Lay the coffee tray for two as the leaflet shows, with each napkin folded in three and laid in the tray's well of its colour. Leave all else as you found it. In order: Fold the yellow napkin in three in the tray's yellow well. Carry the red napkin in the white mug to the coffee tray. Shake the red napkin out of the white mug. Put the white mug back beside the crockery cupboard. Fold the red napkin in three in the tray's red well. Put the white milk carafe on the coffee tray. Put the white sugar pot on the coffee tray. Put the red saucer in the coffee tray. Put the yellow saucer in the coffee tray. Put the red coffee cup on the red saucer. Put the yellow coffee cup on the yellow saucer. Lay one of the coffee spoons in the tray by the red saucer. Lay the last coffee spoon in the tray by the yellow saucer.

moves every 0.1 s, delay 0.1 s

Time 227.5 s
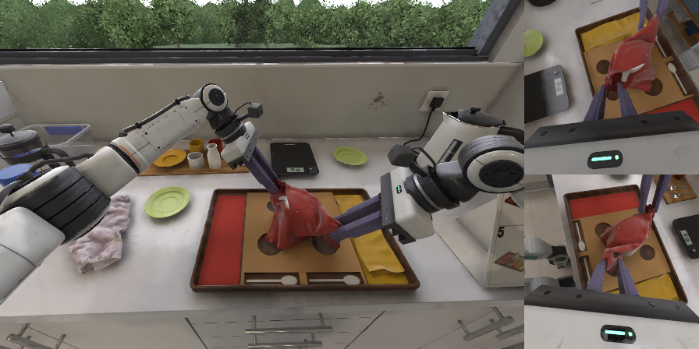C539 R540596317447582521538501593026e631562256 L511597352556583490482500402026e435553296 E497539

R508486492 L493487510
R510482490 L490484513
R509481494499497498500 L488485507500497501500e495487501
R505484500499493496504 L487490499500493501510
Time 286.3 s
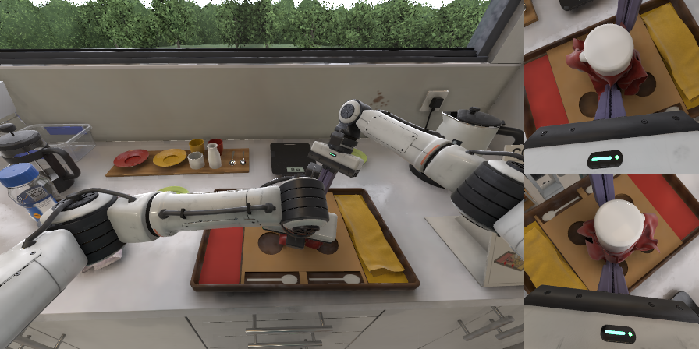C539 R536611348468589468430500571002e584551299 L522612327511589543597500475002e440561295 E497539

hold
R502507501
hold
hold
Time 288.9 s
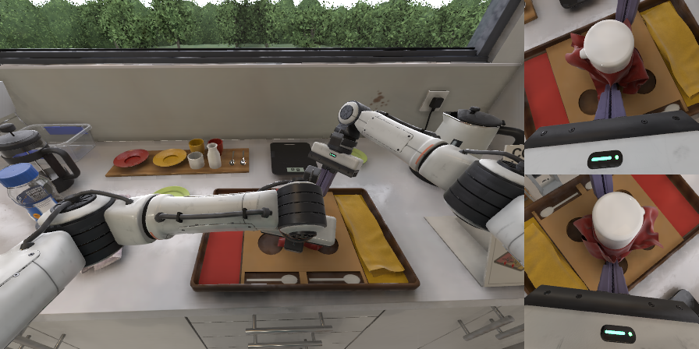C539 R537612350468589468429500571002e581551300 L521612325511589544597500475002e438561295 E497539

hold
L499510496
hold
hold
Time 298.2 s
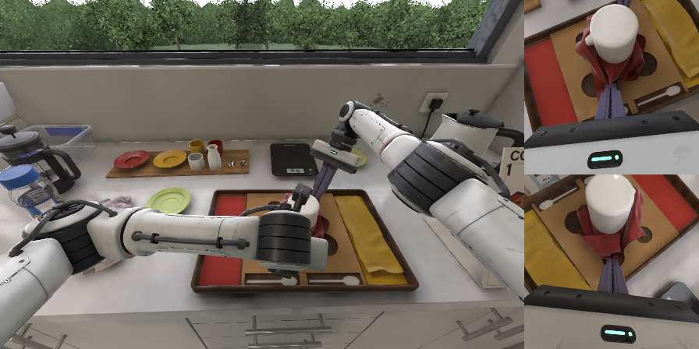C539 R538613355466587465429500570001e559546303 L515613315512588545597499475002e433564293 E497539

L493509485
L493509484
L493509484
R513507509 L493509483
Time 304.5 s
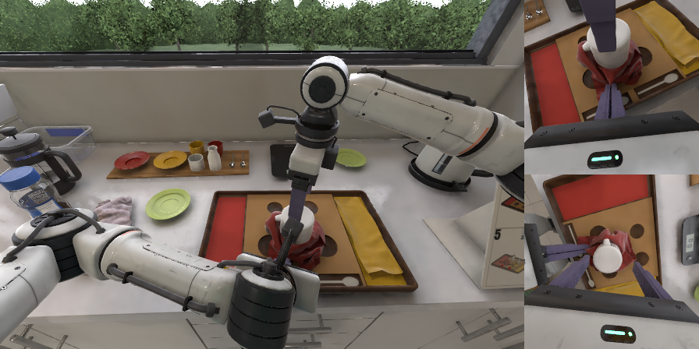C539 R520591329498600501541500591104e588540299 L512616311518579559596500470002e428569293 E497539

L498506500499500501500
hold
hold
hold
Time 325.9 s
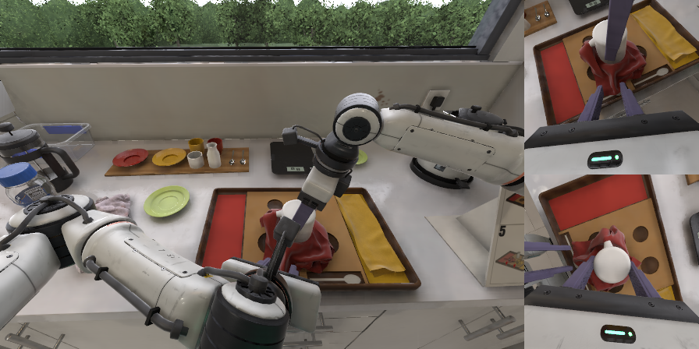C539 R520598327478597508546503589076e603544292 L509604303519578559595499470040e429562294 E497539

R500503499500500500500
R500499500
hold
hold
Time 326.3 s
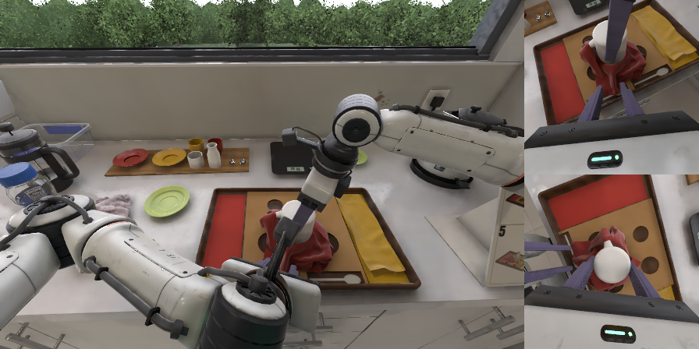C539 R520596328478597508545503589076e603541293 L510602304519578559596499471040e429560295 E497539

hold
R500499500
hold
R500499500500500500520
R500500500
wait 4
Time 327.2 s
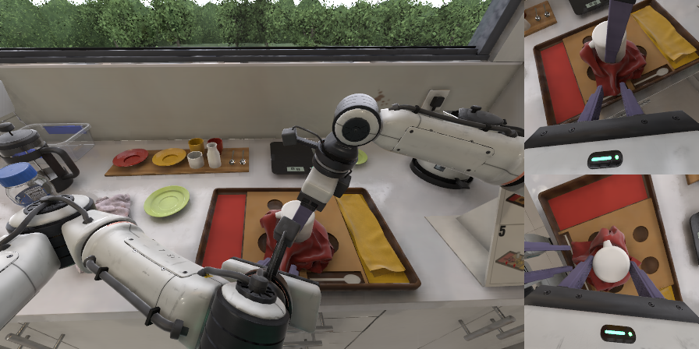C539 R520596328478597508545503589096e603541293 L510602304519578559596499471040e429559295 E497539

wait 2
R500500500500498499500
R500501500500496499500
R500501500500492498500
R500501500500489496500
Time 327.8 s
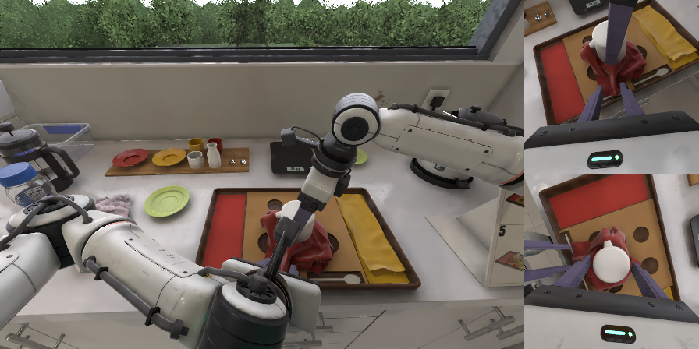C539 R520596328479598507541502591096e602541294 L510602304519578559596499471040e429559295 E497539

R499501500500487495500
R499502500500486495500
R500502501500486496500
R500501501500486496500
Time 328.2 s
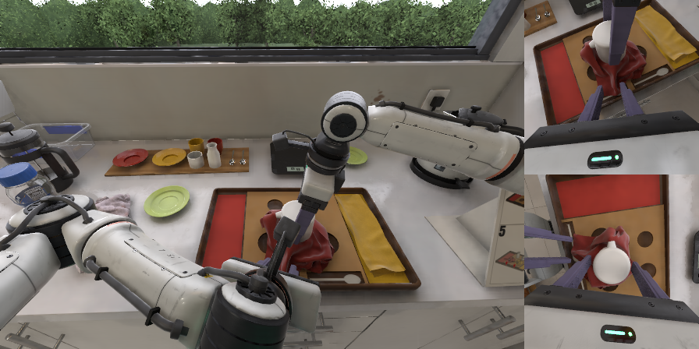C539 R520599327485599503523500597096e598543295 L510604303519578559595500470040e429562294 E497539

R500501500500486495500
R500502500500486495500
R500502501500486495500
R500501501500486495500
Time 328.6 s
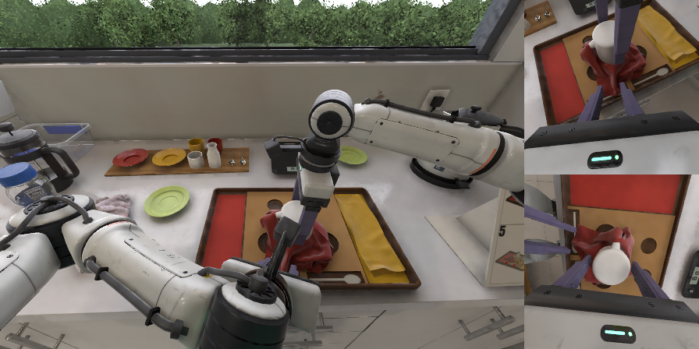C539 R520597328491600500501500600096e593540299 L510602304519578559596500471040e429559295 E497539

R500501501500486496500
R500501501500488496500
R500501501500491497500
R500501500500495498500
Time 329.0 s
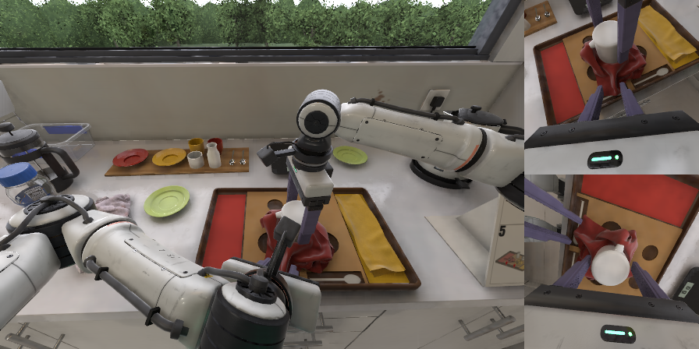C539 R520598329498600499481501598096e590539300 L510602304519578559596500471040e429559295 E497539

R500501500500498499500
R500500500
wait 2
R500500500500500500460
R500500500500500500460
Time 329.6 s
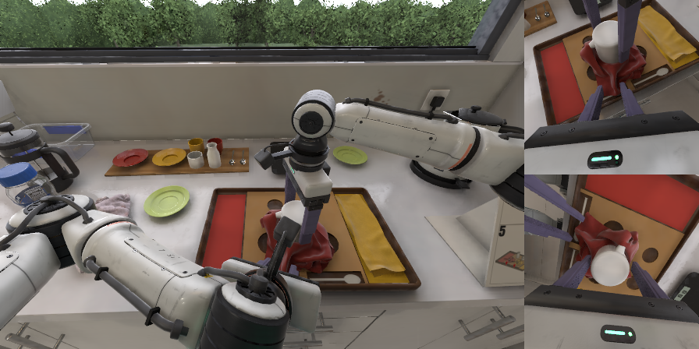C539 R520598329499600499478501598096e589539300 L510602304519578559596499471040e429559295 E497539

R500500500500500500460
hold
hold
R500500501501500500460
R500500500500500500490
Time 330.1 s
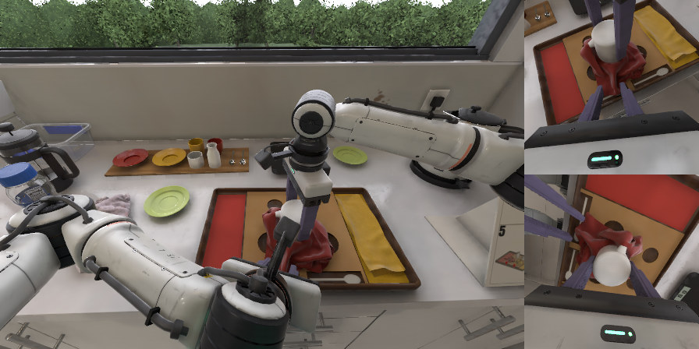C539 R520598329499600499478501597077e589539300 L510602304519578559596499471040e429560295 E497539

R500500500500500500490
R500500500500500500490
hold
hold
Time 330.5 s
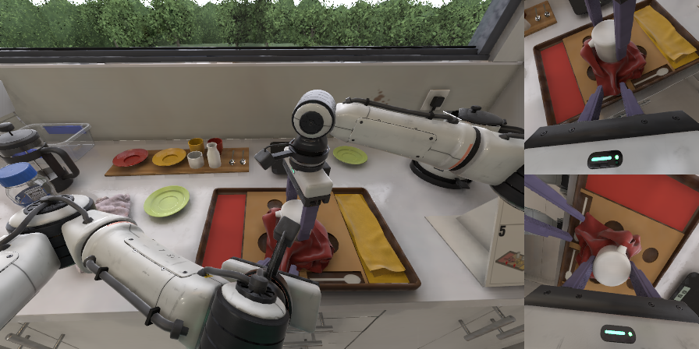C539 R520600327499600499478501598077e589541299 L509604303519578559595499470040e429562294 E497539

hold
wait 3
R499499500500498500500
R499498500500495500500
R500496500500490500500
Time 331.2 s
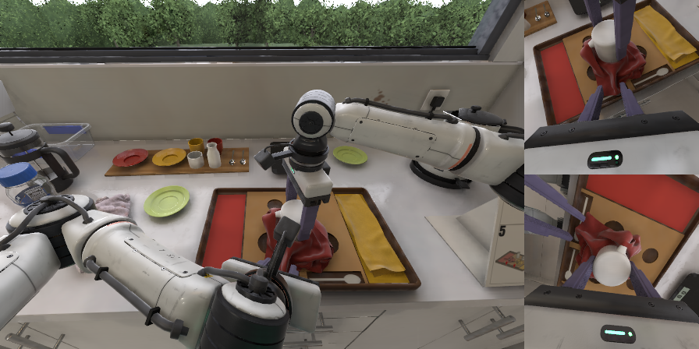C539 R519600327499600499475501597077e589541299 L509604303519578559595499470040e429562294 E497539

R500494500500486500500e501494500
R500495500500484500500
R500497500500483500500
R500498500500483500500
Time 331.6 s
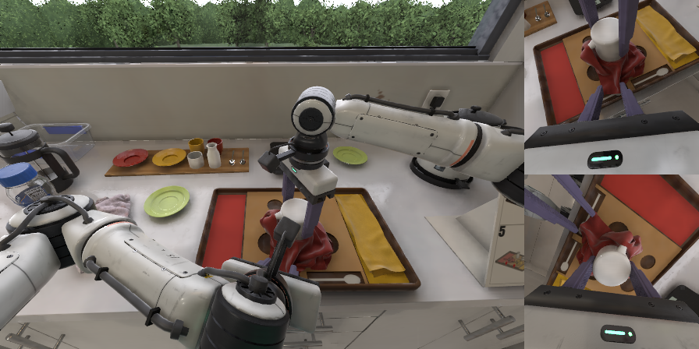C539 R521601326500600499452501588077e590542298 L511606302519578559596499471040e431564293 E497539

R500498500500483500500
R500499500500483501500
R500499500501483501500
R500499500501483500500
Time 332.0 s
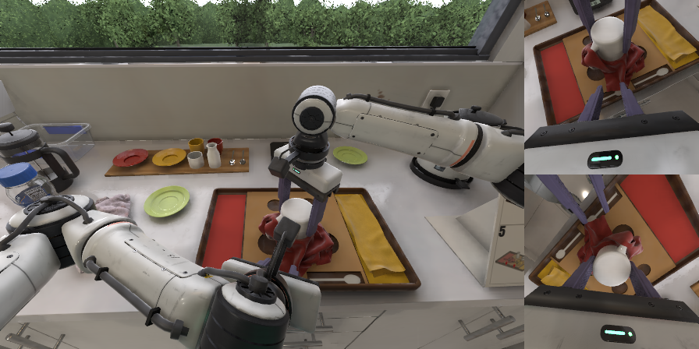C539 R521601326499600499431500573077e591543298 L511606302519578559596499471040e431564293 E497539

R499499500500482500500
R499499500500482500500
R500499500500483500500
R500499500500483500500
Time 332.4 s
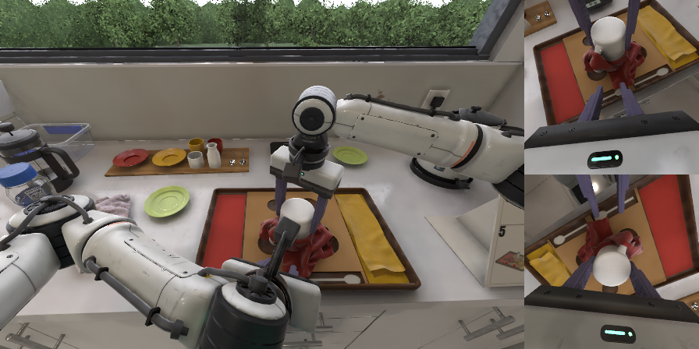C539 R520599327500600499414501552077e589541299 L510604303519578559595499470040e429562294 E497539

R500499500500483500500e500497500
R500499500500483500500e500496501
R500499500500483500500
R500501500500484500500
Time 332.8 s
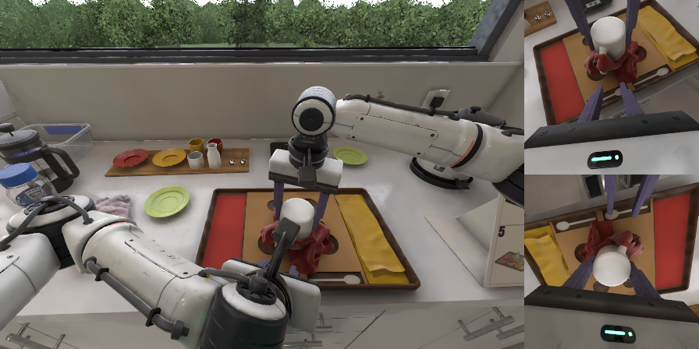C539 R521601326501600499404501527077e591542298 L511607302519578559596499471040e431564293 E497539

R500502500500485500500
R500503499500489500500
R500502499500493500500
hold
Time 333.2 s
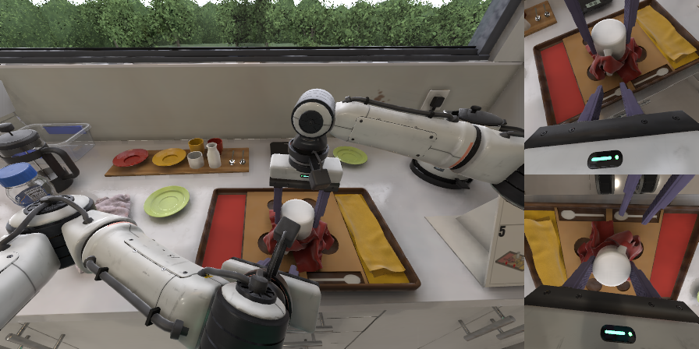C539 R521602326501600499400501510077e591543298 L511606302519578559596499471040e431564293 E497539

hold
hold
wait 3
L498498502500502500500
L496495504501504500500
